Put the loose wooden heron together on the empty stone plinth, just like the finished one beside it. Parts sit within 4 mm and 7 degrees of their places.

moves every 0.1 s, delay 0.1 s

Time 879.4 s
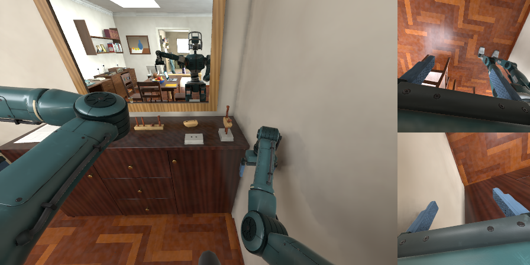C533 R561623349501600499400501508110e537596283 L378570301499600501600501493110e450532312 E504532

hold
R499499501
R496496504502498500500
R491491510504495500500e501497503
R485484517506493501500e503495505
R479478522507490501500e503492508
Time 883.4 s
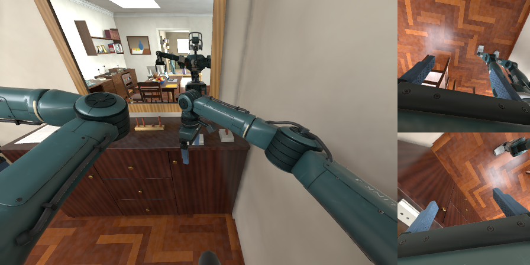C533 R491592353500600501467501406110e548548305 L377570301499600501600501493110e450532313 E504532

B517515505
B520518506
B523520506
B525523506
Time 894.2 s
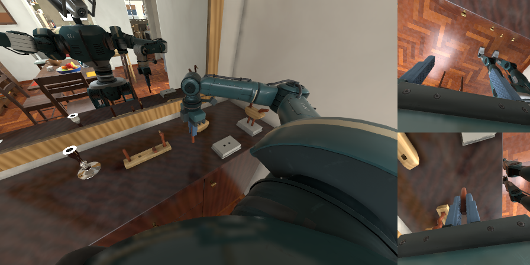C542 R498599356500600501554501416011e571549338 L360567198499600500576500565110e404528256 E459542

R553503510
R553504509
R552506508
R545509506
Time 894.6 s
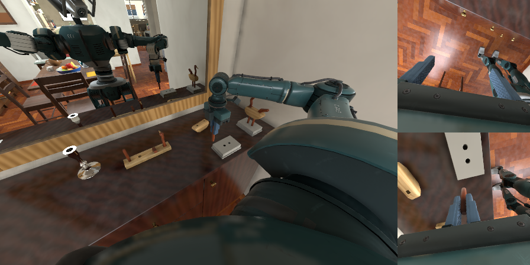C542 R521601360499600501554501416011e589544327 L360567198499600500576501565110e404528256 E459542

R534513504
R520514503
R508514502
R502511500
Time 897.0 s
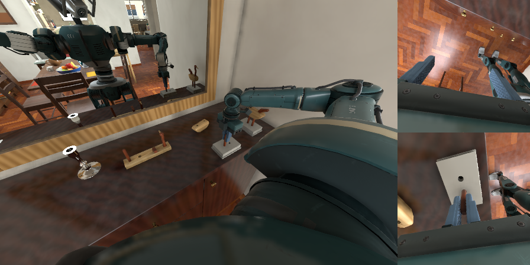C542 R531615362500600500553500416011e593543323 L360567198499600500576501565110e404528256 E459542

R500505500
hold
hold
R500500501 L500497501
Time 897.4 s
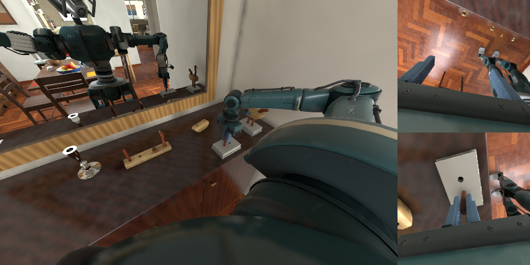C542 R531617362500600501553501415011e593543323 L360567198499600500576501565110e404528257 E459542

hold
L500499500
hold
hold
R500500500500500500517
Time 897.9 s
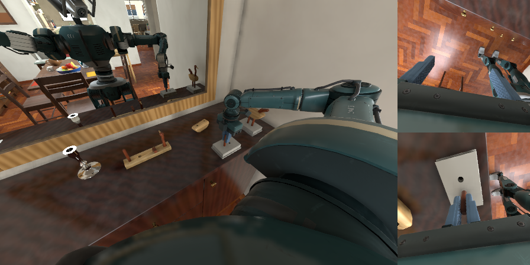C542 R531617362500600500553500416011e593543323 L360566198499600500576501565110e404528256 E459542

hold
hold
hold
hold
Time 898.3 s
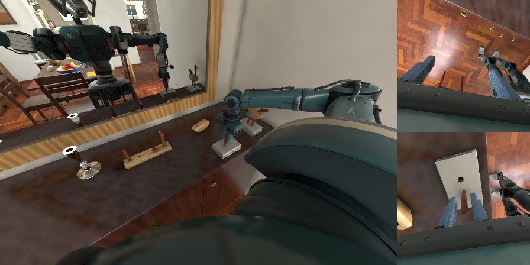C542 R531617362500600500553500416028e593543323 L360566198499600500576501565110e404528256 E459542

hold
R500496500
R500487499
R501479499
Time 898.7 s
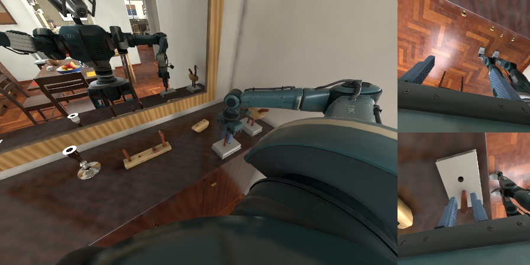C542 R531615362500600500553500415028e593543323 L360566198499600500576501565110e404528256 E459542

R501473500
R497471500
R488473498
R476478495
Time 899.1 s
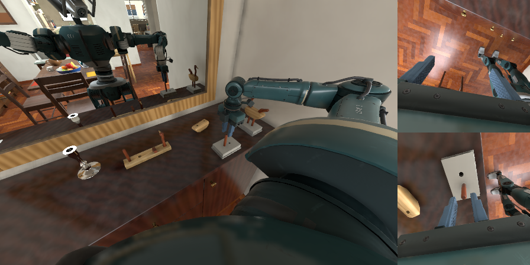C542 R530603362500600501553501415028e594541322 L360566198499600500576501565110e404528256 E459542

R462482493
R452486491
R448491491
R448494491
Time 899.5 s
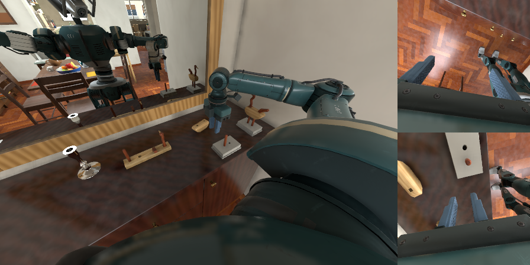C542 R513596358500600500554500416028e585546330 L360566198499600500576501565110e404528256 E459542

R448495490e455510523
R447496490e453506520
R447498490
R448499489
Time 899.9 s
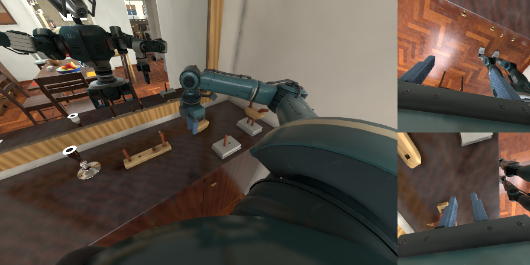C542 R489594354500600500553500415028e565550341 L360566198499600500576501565110e404528256 E459542

R449500489
R449501489
R449502489
R449503489
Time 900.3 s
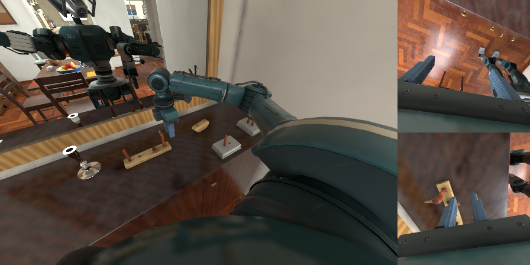C542 R466594350500600500553500415028e543553345 L360566198499600500576501565110e404528256 E459542

R448504489
R448504489
R449505489
R450507489e453495485
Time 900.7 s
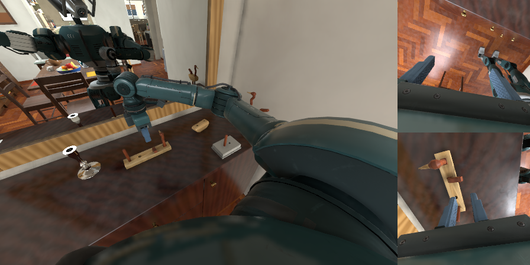C542 R443596345500600500553500415028e520554343 L360566198499600500576501565110e404528256 E459542

R450511489
R456515491
R468519494
R481524497
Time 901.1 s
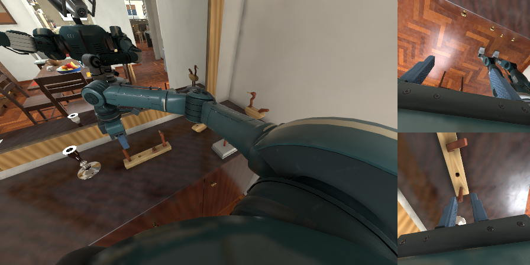C542 R423601341501600500553500415028e499553335 L360566198499600500576501565110e404528256 E459542

R492532500
R499534502
R501528501
R501518500
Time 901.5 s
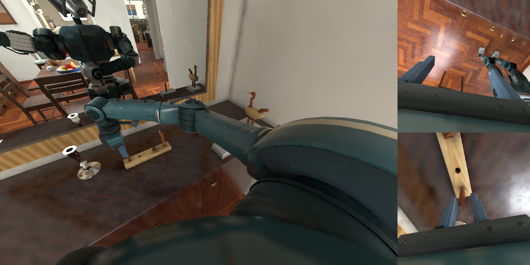C542 R420615340500600500554500416028e494560330 L360566198499600500576501565110e404528256 E459542

R501508500
hold
hold
hold
hold
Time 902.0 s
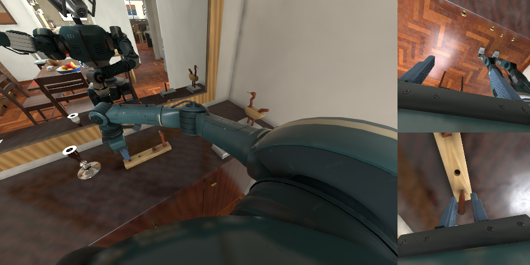C542 R420617340500600500553500416028e495561330 L360566198499600500576501565110e404528256 E459542

hold
R500501500
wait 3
R499500501500500500472
R498501503
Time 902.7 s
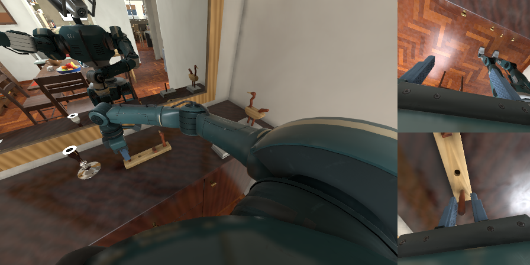C542 R420618341500600500553500416028e495561330 L360566198499600500576501565110e404528256 E459542

hold
hold
R499499500
R499496500
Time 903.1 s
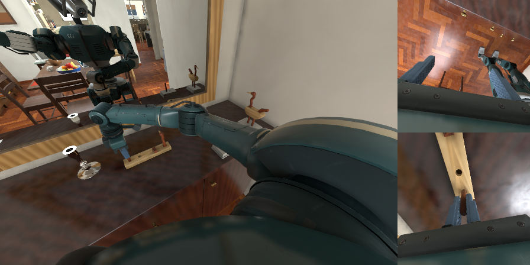C542 R419618341500600500553500416011e494561330 L360566198499600500576501565110e404528256 E459542

R499483501
R500470501
R501465501
R503465501e502481506
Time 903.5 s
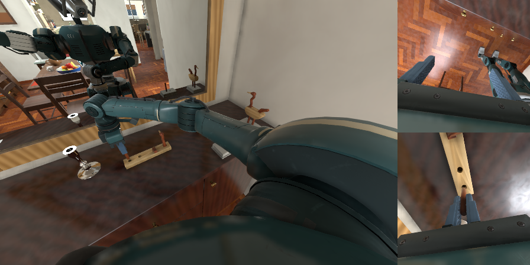C542 R419609341500600500554500416011e494558331 L360566198499600500576501565110e404528256 E459542

R506458502e504477507
R511451503
R522456505
R534466507
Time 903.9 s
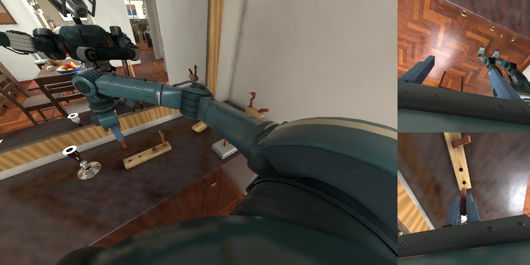C542 R423590343499600501554501416011e496549334 L360566198499600500576501565110e404528256 E459542

R544481509
R551494511e550494521
R554500511e554494518
R554500511e553498513
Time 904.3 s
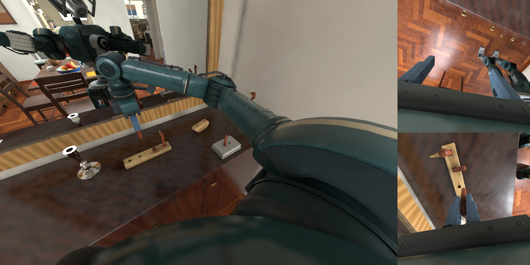C542 R443582347499600501553501416011e514545342 L360566198499600500576500565110e404528256 E459542

R553500512e551503508
R553500513e551503504
R553500512
R554500511
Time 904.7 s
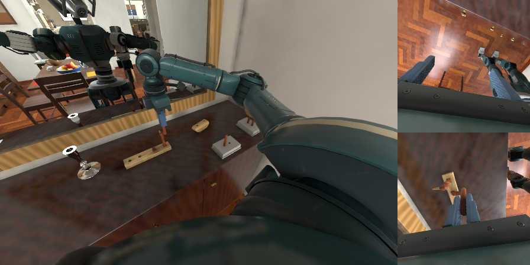C542 R467582352499600501553501416011e537545346 L360566198499600500576500565110e404528256 E459542

R553501510
R552502510
R551502511
R552502512
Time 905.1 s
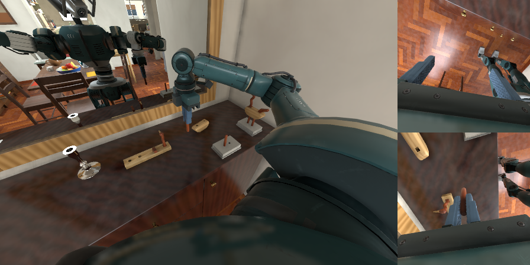C542 R490582356499600501553501415011e560546343 L360566198499600500576501565110e404528256 E459542

R553501511
R552499511
R552499511
R552501510
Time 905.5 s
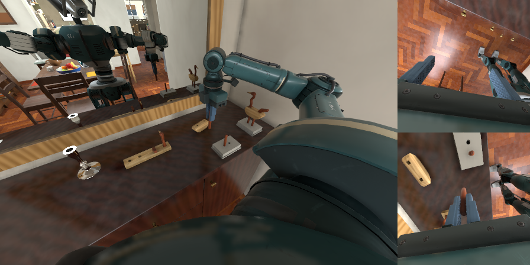C542 R516582361499600500554501416011e584543331 L360566198499600500576501565110e404528256 E459542

R549510510
R544521510
R533535508
R521545505
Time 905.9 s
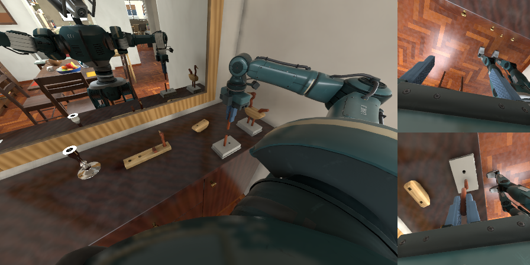C542 R534589365499600500553500415011e594540322 L360566198499600500576501565110e404528256 E459542

R510542502
R503533501
R500523500
R499516500
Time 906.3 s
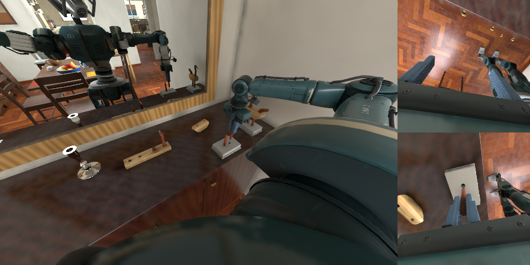C542 R538606366500600500554500416011e597540320 L360566198499600500576501565110e404528256 E459542

R500508501
R500503501
hold
hold
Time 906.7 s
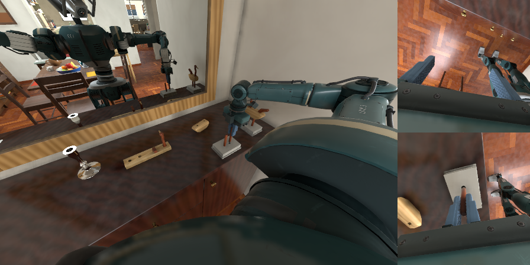C542 R538609366500600500554500416011e596540320 L360566198499600500576501565110e404528256 E459542

hold
R500501500
R500504500
R500506500
R500506500
R500505500
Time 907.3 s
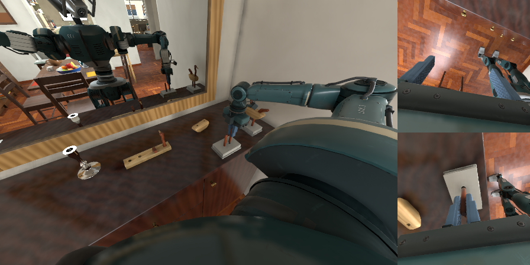C542 R538611366500600500553500416011e596541320 L360566198499600500576501565110e404528256 E459542

R499505500
R499505500
R500505500
R500506499
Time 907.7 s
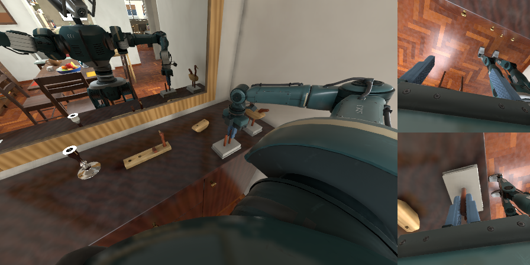C542 R538613366500600500553500415011e595541321 L360566198499600500576501565110e404528256 E459542

R500506499
R500506500
R500506500
R500505500
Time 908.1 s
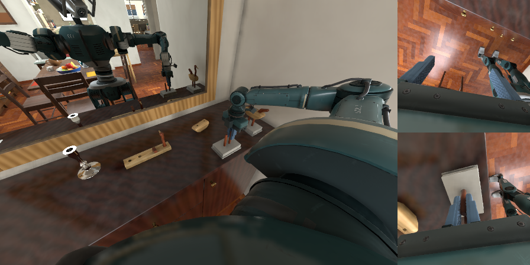C542 R538616366500600501553501415011e595541321 L360566198499600500576501565110e404528256 E459542

R500505499
hold
hold
R500501500499500500540
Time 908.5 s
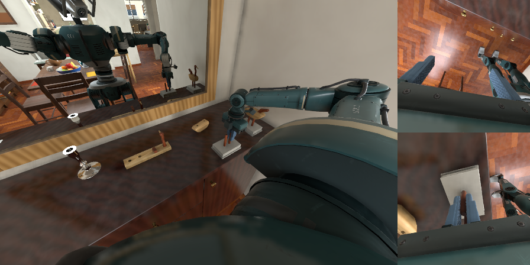C542 R538617366500600501553501415011e595542321 L360566198499600500576501565110e404528256 E459542

R500501500499500500540
R500501500500500500540
R500500500500500500540
R500500500500500500533
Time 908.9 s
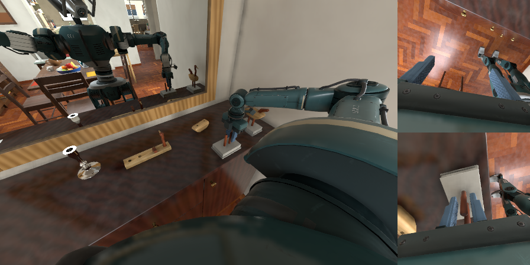C542 R538618366500600500553500416030e595542321 L360566198499600500576501565110e404528256 E459542

hold
hold
hold
hold
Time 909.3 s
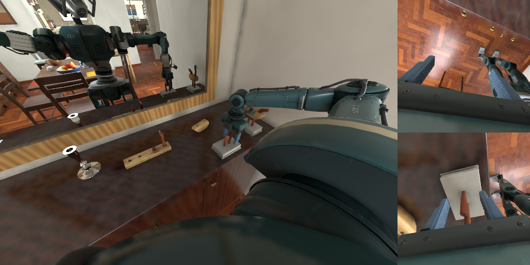C542 R538618366500600500553500416063e595542322 L360566198499600500576501565110e404528256 E459542

hold
R500498501
R500490501
R500482500
R500475500
